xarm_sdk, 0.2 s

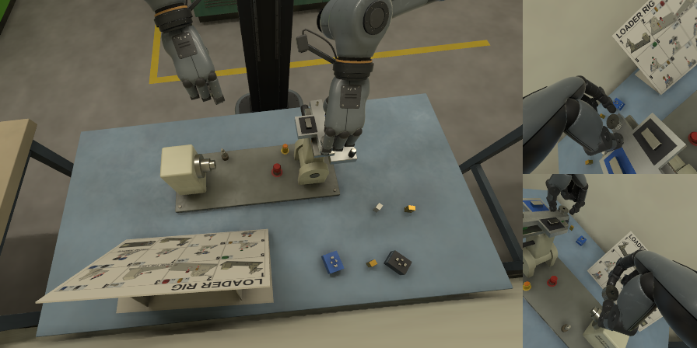R 496 -171 321, 0 0 -100, 97 26 0, 10, tips 18 27 108, 25 63 109, 6 45 64, -14 43 56. L 614 68 278, 0 0 -100, -99 16 0, 21, tips 17 -21 123, 26 -72 125, 6 -44 75, -13 -40 67. Base. Camera 881 -76 752, -40 -1 -92, 10 99 -5
right.set_servo_cartesian([496.0, -170.7, 320.5, 179.8, 0.1, 104.9])
right.set_gripper_position(88)
right.move_thumb(18.3, 27.4, 108.0)
right.move_index(25.4, 62.6, 108.7)
right.move_middle(5.6, 45.1, 63.9)
right.move_ring(-13.6, 43.2, 56.0)
left.set_servo_cartesian([613.8, 68.4, 277.8, 179.8, -0.2, -99.2])
left.set_gripper_position(183)
left.move_thumb(16.5, -20.6, 123.4)
left.move_index(25.8, -71.6, 124.6)
left.move_middle(5.6, -43.9, 74.7)
left.move_ring(-13.1, -39.9, 66.9)
base.move(0.0, 0.0, 0.0)

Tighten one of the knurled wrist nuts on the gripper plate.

right.set_servo_cartesian([496.2, -170.8, 320.4, 179.8, 0.1, 104.9])
right.set_gripper_position(0)
right.move_thumb(19.3, 31.8, 106.7)
right.move_index(25.4, 57.2, 106.3)
right.move_ring(-13.4, 42.8, 56.4)
left.set_servo_cartesian([613.3, 67.8, 278.3, 180.3, 0.0, -76.0])
left.move_thumb(16.5, -20.1, 123.5)
left.move_index(25.4, -71.6, 124.6)
left.move_middle(5.6, -43.8, 74.0)
left.move_ring(-13.3, -39.9, 66.2)
